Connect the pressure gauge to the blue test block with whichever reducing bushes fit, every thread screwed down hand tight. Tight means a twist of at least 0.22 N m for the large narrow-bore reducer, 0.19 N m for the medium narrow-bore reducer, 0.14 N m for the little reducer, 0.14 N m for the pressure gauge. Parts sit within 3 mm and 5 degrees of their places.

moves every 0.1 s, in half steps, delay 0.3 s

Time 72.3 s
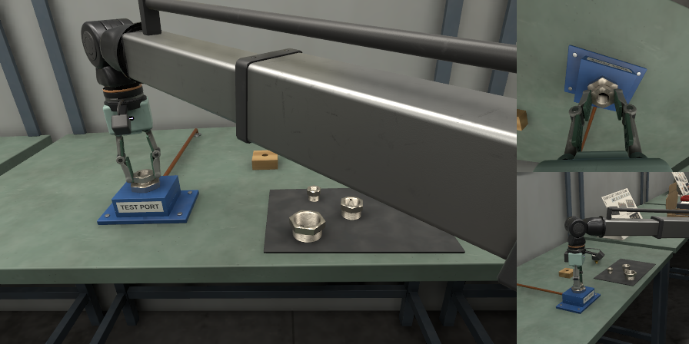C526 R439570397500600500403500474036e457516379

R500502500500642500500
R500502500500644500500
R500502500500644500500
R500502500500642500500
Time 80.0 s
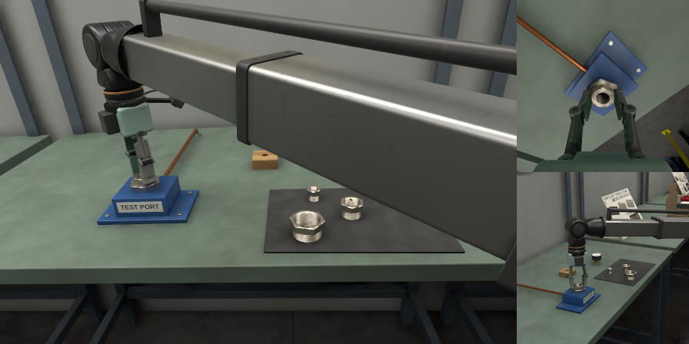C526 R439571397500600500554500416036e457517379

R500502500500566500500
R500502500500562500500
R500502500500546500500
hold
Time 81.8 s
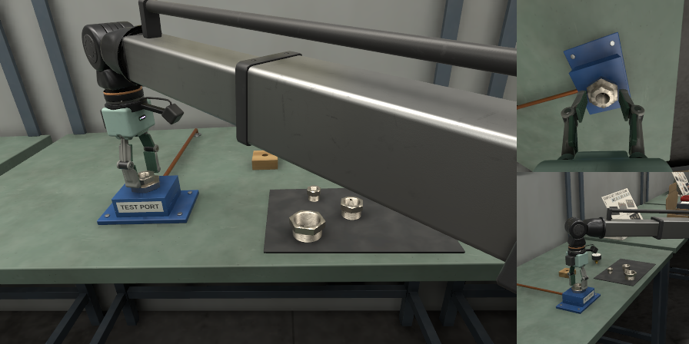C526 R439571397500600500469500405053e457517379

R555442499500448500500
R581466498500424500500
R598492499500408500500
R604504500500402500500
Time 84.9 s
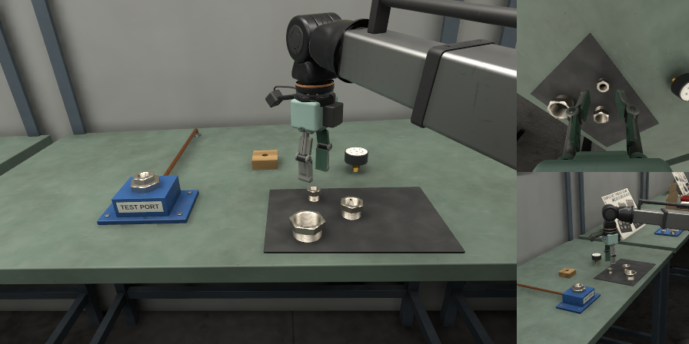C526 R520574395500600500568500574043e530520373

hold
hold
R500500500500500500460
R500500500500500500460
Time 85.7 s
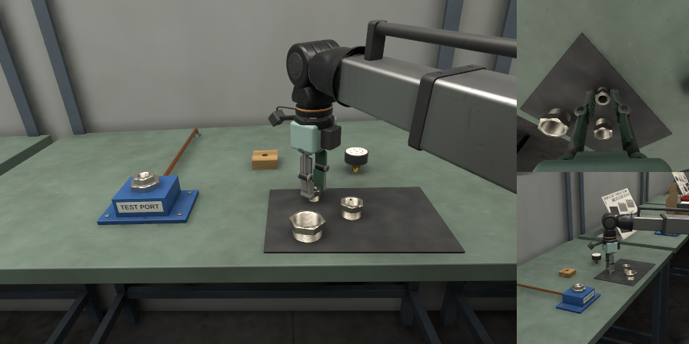C526 R519583395500600500571500570024e530528373

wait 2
R500466500
R497430499500496500500
R480398499500480500500
R457396500500460500500
R426420502500434500500
R403450500500412500500
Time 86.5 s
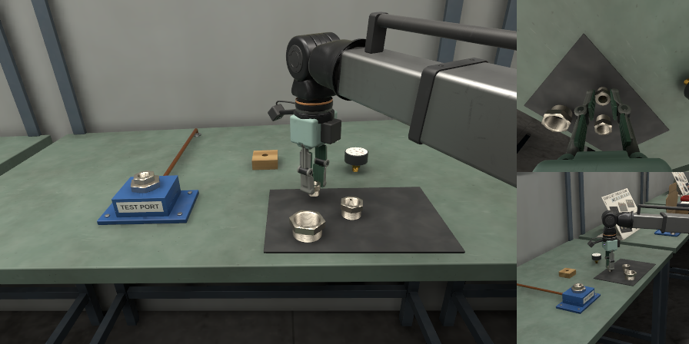C526 R519580395500600500571500570024e530524373

R392474501500400500500
R386486500500396500500
R387490502500396500500
R387490502500396500500
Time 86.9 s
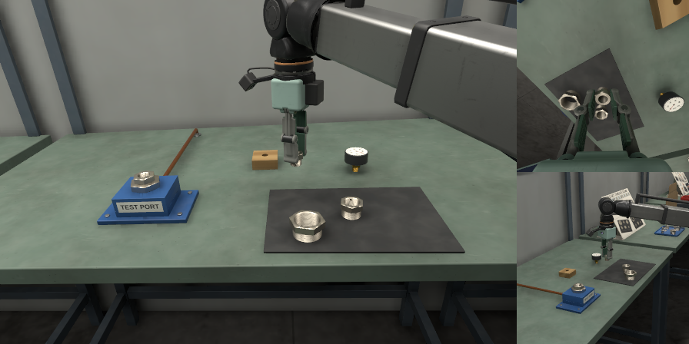C526 R509563395500600500543500590024e521511374

R387490502500396500500
R386490500501394502500
R386492500501394502500
R387492502500394500500
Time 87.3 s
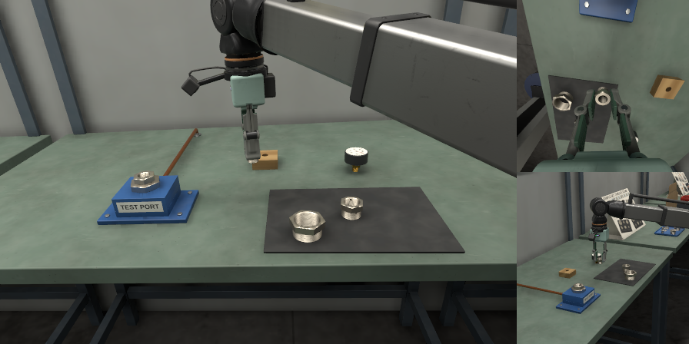C526 R489561396501600500481500598024e502509376

R386490500500396500500
R387490502498396501500
R389494500498396501500
R392498501500396500500
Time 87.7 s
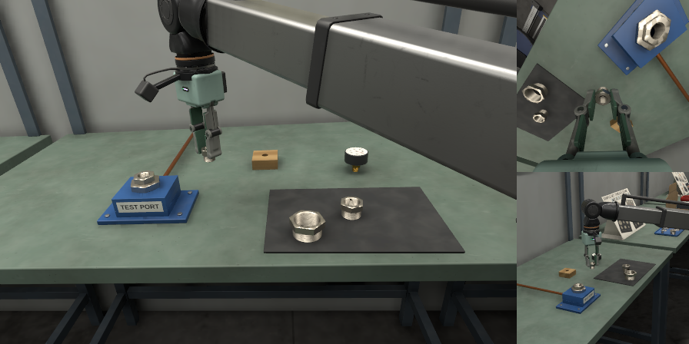C526 R469559396500600501426500568024e484507377

R405508499500406500500
R422514500501420502500
R454512500501448502500
R478506500
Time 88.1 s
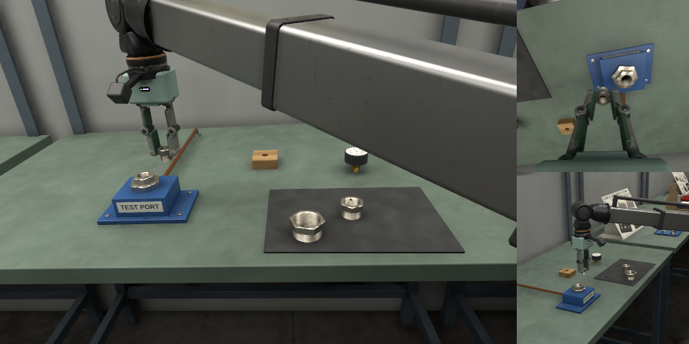C526 R449558397500600500401500511024e466506379

hold
hold
hold
hold
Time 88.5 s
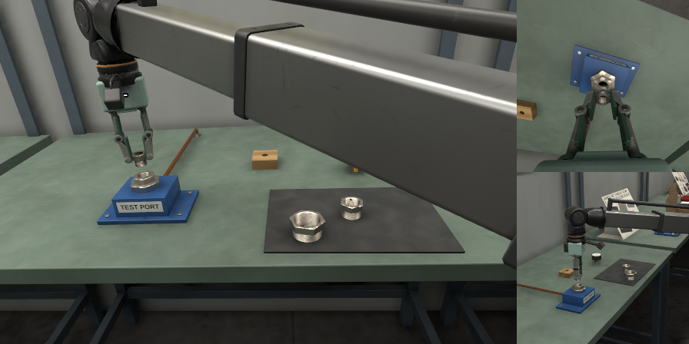C526 R439560397500600500403500475024e457507379

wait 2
R500516500
R500530500
R500536500499500498500
R500528500
R500516500
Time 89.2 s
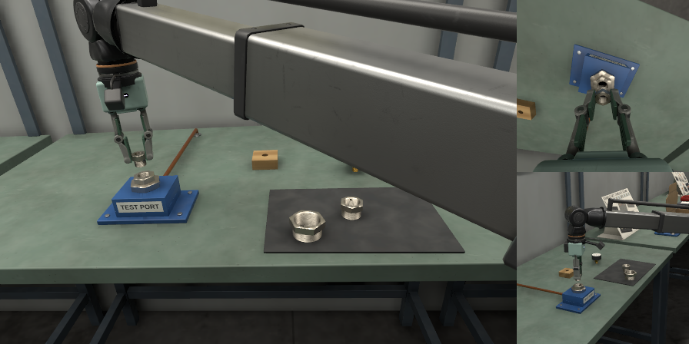C526 R439561397500600501403500474024e457508379

hold
hold
hold
R500504500
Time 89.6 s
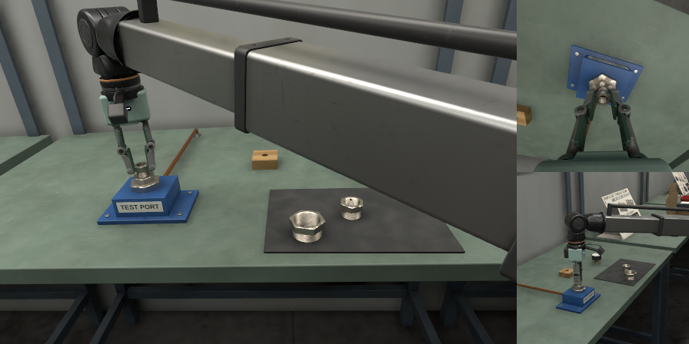C526 R439566397500600500403500474024e456512379

R500508500
hold
R500506500500508500500
R500506500500548500500
R499506498500594500500
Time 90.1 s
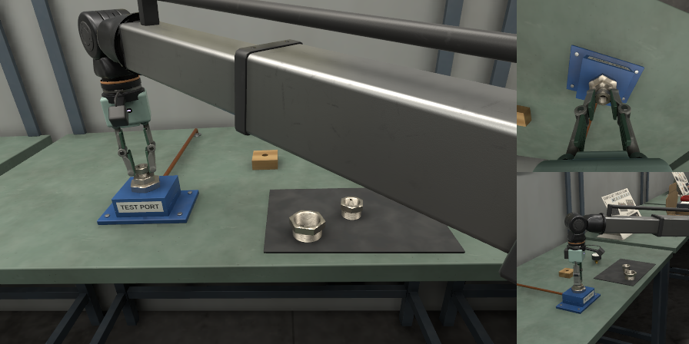C526 R439567397500600500403500474024e457513379

R499506498500628500500
R497506499500640500500
R498506501500644500500
R498506501500644500500
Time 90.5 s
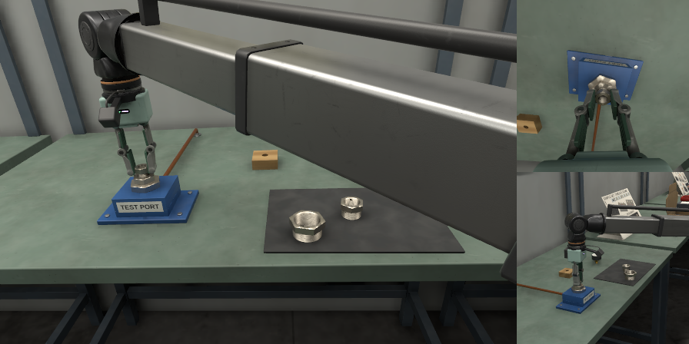C526 R439567397500600500401500489024e456513379

R500506500500646500500
R498506501500644500500
R500506500500644500500
R500506500500644500500
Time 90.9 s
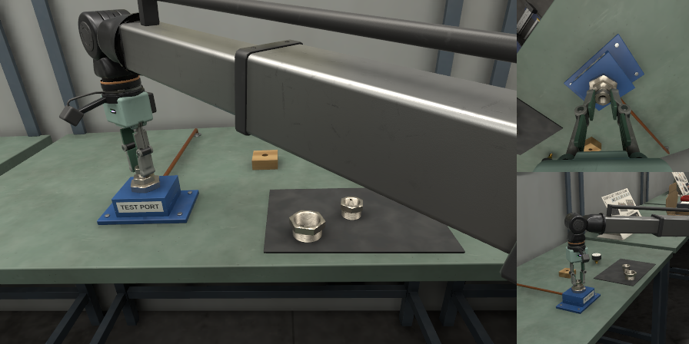C526 R439567397500600500424500565024e456513379

R500506500500646500500
R500506500500646500500
R500504500500646500500
R500504500500644500500
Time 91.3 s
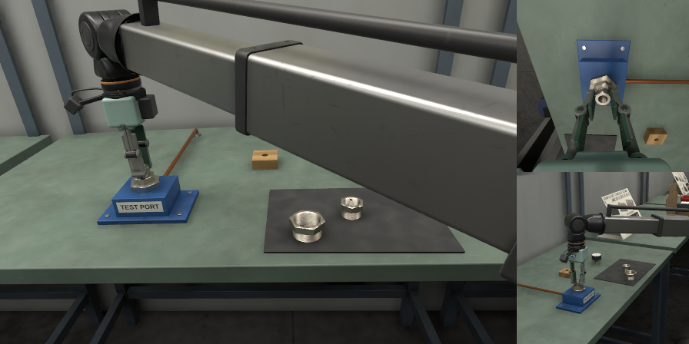C526 R439567397500600500511500599024e456513379

R500504500500644500500
R500504500500644500500
R500504500500644500500
R500504500500646500500
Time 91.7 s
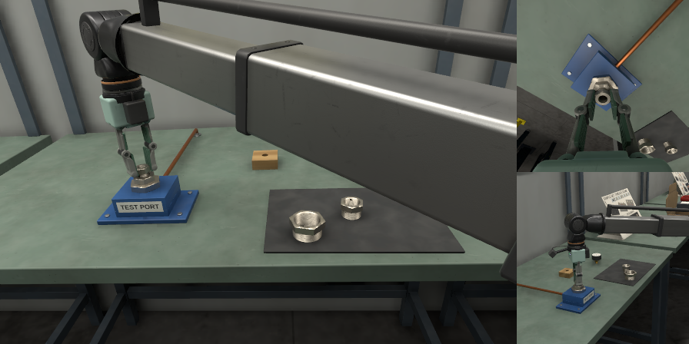C526 R439567397500600500583500555024e457513379

R500504500500646500500
R500504500500646500500
R499504498500644500500
R499504498500644500500
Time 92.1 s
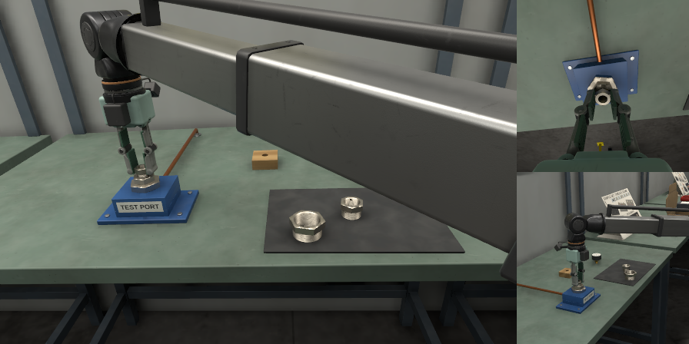C526 R439567397500600500596500473024e457513379

R499504498500644500500
R499504498500638500500
R499504498500602500500
R500504500500558500512
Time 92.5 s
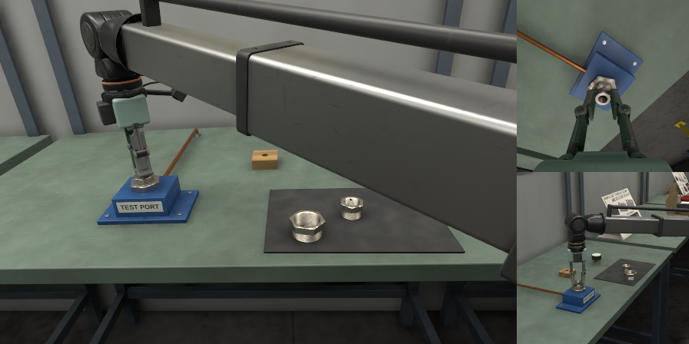C526 R439567397500600500541500409024e457513379

R500504500500524500500
hold
hold
R500500500500492500500
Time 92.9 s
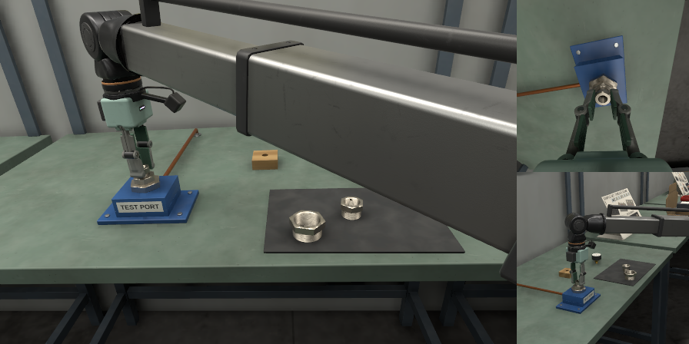C526 R439567397500600500478500403026e457513379

R500500500500450500500
R500500500500404500500
R500498500500368500500
R498498501500356500500
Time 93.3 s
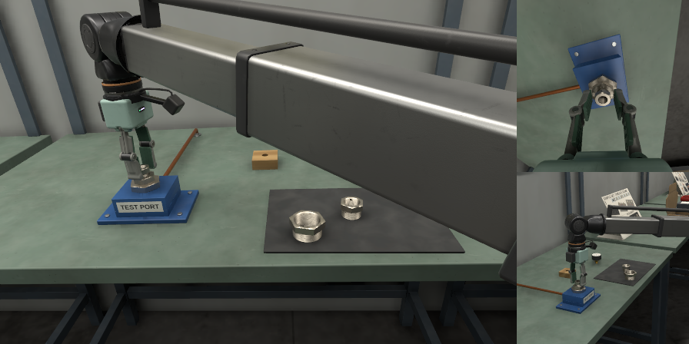C526 R439567397500600500475500403036e457514379

R498498501499354498500
R497500499499354498500
R499500498500352500500
R500500500500352500500
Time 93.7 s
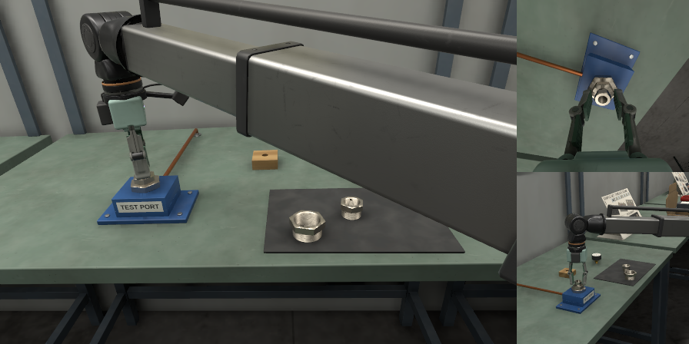C526 R439567397500600500541500409036e457514379

R502498499500352500500
R500498500500352500500
R500498500500352500500
R500500500500354500500
